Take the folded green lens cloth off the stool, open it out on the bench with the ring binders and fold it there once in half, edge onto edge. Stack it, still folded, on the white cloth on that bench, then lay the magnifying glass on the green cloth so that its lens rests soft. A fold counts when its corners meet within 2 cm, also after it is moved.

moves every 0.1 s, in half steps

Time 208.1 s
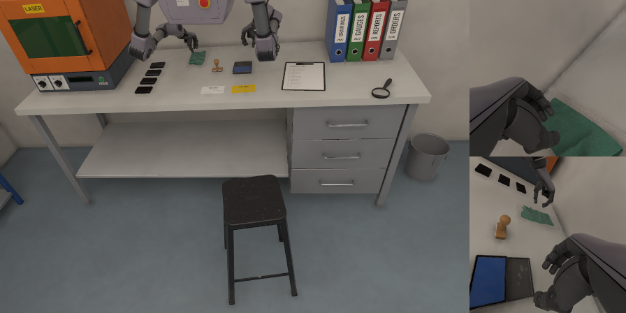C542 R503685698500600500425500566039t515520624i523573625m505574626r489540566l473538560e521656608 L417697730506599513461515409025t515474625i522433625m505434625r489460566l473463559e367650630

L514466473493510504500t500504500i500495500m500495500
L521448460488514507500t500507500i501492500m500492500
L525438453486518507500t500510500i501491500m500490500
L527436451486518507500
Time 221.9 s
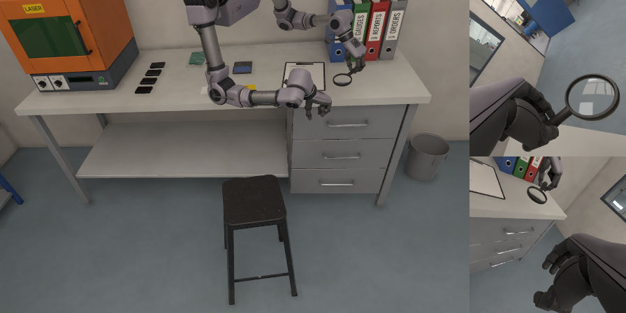C542 R562685514500600500588500548039t515520624i523573625m505574626r489540566l473538560e471656527 L619680591513599509443500582013t516466624i522438626m505438625r488457556l472460551e553645670

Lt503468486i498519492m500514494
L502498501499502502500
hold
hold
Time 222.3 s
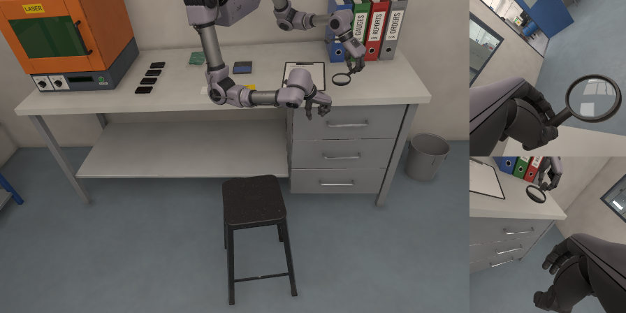C542 R563685514500600500588500548039t515520624i523573625m505574626r489540566l473538560e471656527 L619680591513599509444500583013t515467624i522439626m505438625r488457556l472460551e553645670

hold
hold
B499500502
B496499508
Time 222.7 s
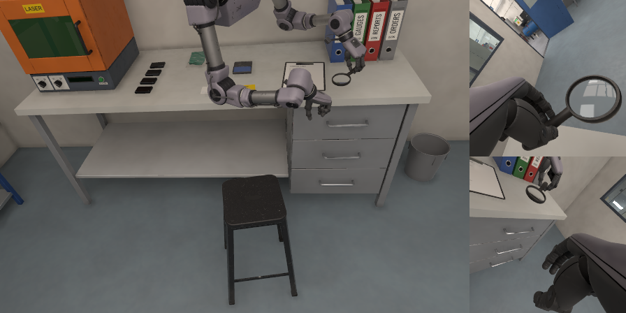C542 R563685514500600500588500548039t515520624i523573625m505574626r489540566l473538560e471656527 L619680591512599509444500583002t515460622i521444624m505441624r488457556l472460551e553645671

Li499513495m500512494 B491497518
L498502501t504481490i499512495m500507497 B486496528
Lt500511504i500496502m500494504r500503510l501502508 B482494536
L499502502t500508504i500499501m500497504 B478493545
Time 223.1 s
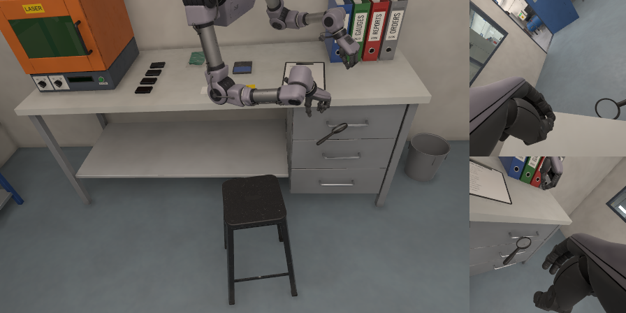C542 R563685522500600500584500554039t515520624i523573625m505574626r489540566l473538560e471656528 L614680603512599510438500578000t515453621i521444624m505447622r488459558l473461553e542645677

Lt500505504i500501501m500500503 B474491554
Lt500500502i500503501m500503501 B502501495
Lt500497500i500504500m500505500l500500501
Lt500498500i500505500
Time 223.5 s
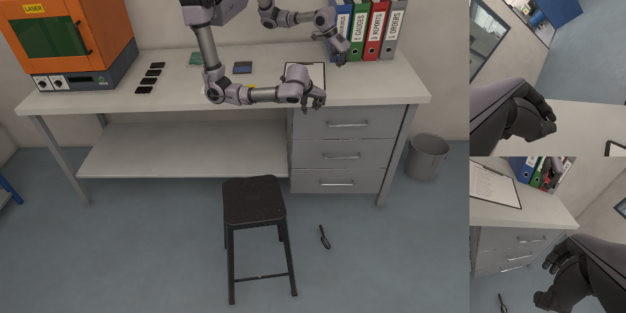C542 R562686524500600500583500556039t515520624i523573626m505574626r489540566l473538560e470657528 L612680607512599510436500576000t515458624i521446626m505447625r489460566l473462559e537645679

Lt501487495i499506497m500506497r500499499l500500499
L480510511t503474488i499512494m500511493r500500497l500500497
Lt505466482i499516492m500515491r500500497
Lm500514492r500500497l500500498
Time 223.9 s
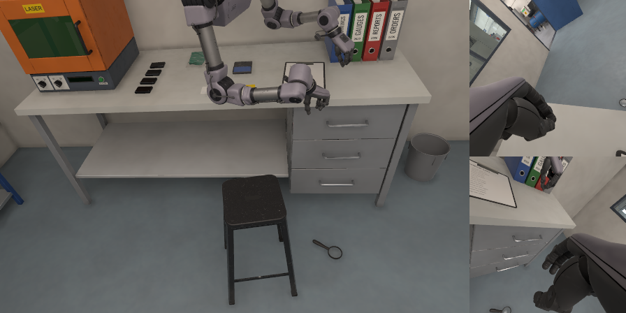C542 R563685524500600500582500557039t515520624i523573626m505574626r489540566l473538560e471656528 L612680607512599510436500576000t514454623i521447625m505451624r489460564l473462557e538645679

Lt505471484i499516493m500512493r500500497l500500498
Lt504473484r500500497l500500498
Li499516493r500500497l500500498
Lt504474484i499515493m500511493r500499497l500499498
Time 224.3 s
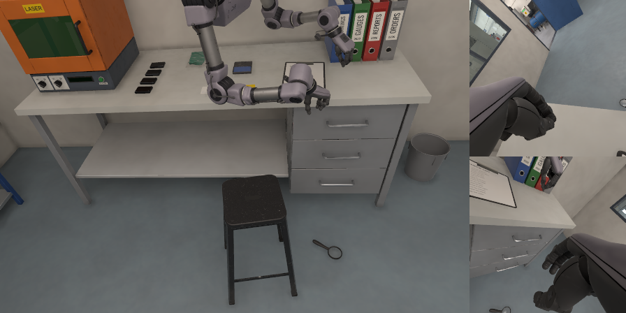C542 R563685524500600500582500557039t515520624i523573626m505574626r489540566l473538560e471656528 L612680607511599510436500576000t514452622i521446625m505451624r489460560l473462555e538645679

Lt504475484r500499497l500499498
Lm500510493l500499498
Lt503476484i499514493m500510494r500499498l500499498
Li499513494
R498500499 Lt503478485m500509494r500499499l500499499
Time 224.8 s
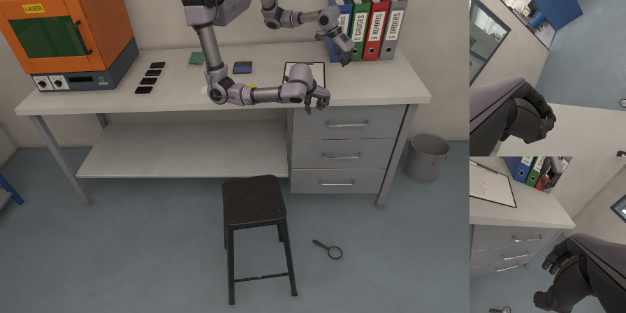C542 R563685524500600500582500557039t515520624i523573626m505574626r489540566l473538560e471656528 L612680607511599510436500576000t514453621i521447625m505451623r488458556l472461552e538645679

R489500489500502500500 Lt502485490i500506497m500503498r500500501l500500501
R476500475500504500500 Lt500508499i501491501m500488502r500501505l500501504
R459500458500508500500 Lt499527502i502482503m500477504r500501507l500500506
R450502447500510500500 Lt499531503i502478503m500481504r500500507l500501505
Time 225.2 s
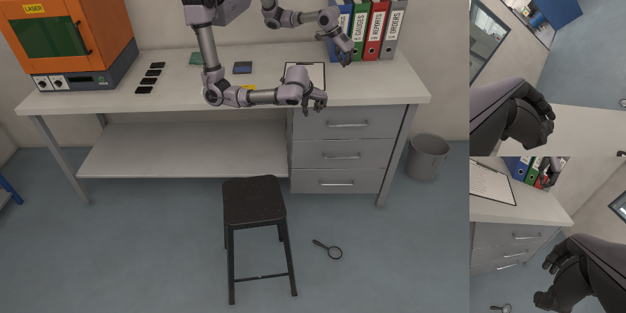C542 R558685520500600500584500554039t515520624i523573626m505574626r489540566l473538560e465656523 L612680607511599510436500576007t514461620i522438626m505439625r489459560l473461555e538645679

R442502439500510500500 Lt500522502i501485501m500485502r500501505l500501504
R439500434500510500500 Lt501508501i501494499r500501503
R434500431500512500500 Li500500499m500497499
R432500430500512500500 Lt500499501m500500499r500500501
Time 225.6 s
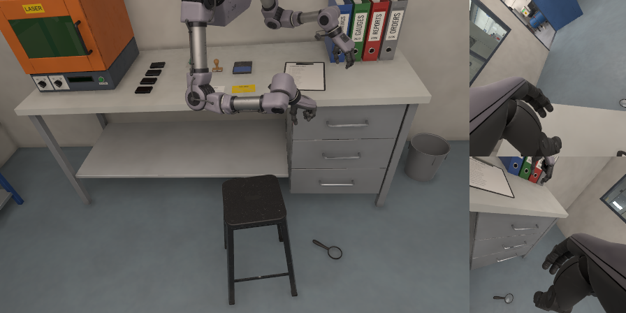C542 R546685506500600500588500547039t515520624i523573626m505574626r489540566l473538560e450651508 L612680607511599510436500576042t514482623i523424626m505425627r489460566l473462559e538645679

R434502431499512502500 Lt500498501i500501500m500501499
R437502433499512502500 Li500501499
R443502441500510500500 Li500502499m500501499
R451500450500508500500 Lt500499500
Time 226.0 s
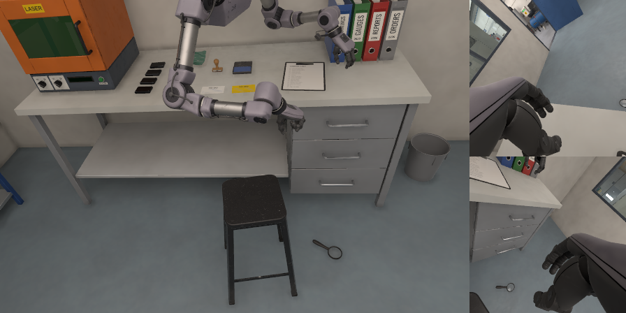C542 R532685492500600500592500540039t515520624i523573626m505574626r489540566l473538560e434639495 L612680607511599510436500576039t514480624i523426626m505426626r489460566l473462559e538645679

R469500467500506500500
hold
Lt500499501i500501500m500501500
hold
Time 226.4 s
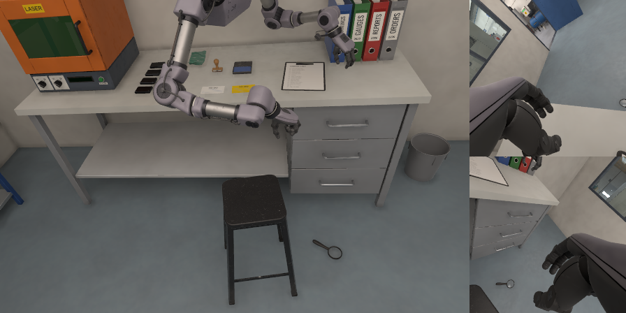C542 R529685488500600500593500537039t515520624i523573626m505574626r489540566l473538560e430634491 L612680607511599510436500576038t515480624i523427625m505427625r489460566l473462559e538645679

R500500500
B502499496
B506496487
B512492475
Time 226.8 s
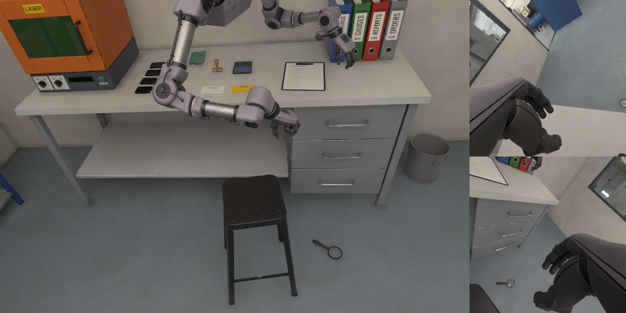C542 R527685487500600500593500536039t515520624i523573626m505574626r489540566l473538560e429634491 L612680604512599510437500577036t515479625i523428625m505428625r489460566l473462559e539645677

B517487465
B521484455
B525481445
B529478437
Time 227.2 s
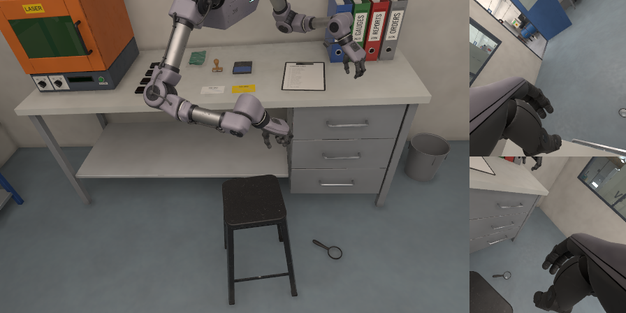C542 R518685472500600500597500524039t515520624i523573626m505574626r489540566l473538560e420634488 L617680577513599508447500585036t515479625i523428625m505428625r489460566l473462559e554645659

B531475431
B528469425
B526465422
B528464420
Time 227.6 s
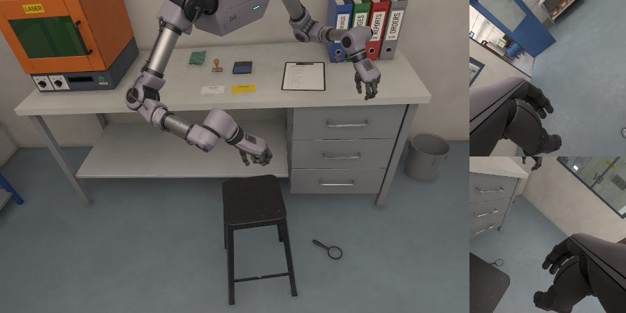C542 R495685449500600500600500502039t515520624i523573626m505574626r489540566l473538560e403634487 L614680531514599506467500594036t515479625i523428625m505428625r489460566l473462559e570645625

B531466419
B533468420
B534470421
B533474427
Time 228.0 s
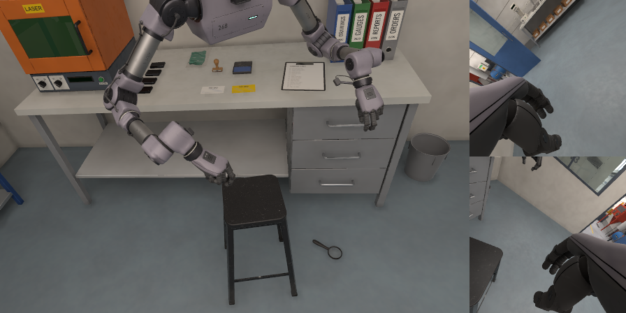C542 R464685430500600500598500479039t515520624i523573626m505574626r489540566l473538560e384634489 L600680482515599502489500599036t515479625i523428625m505428625r489460566l473462559e579645584

B531476432
B528479440
B524482448
B521485456
